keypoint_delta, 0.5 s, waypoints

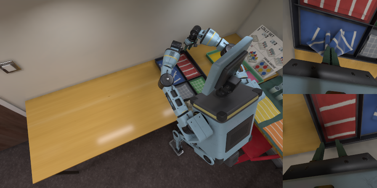R 479 1016 1026, -2 100 3, -91 0 -40, 36. L 299 1001 831, 3 100 1, 40 0 -91, 3. Base. Camera 1943, 4 89 46, 100 -4 0

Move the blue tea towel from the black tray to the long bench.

L486490494492499501496499493 B500500500
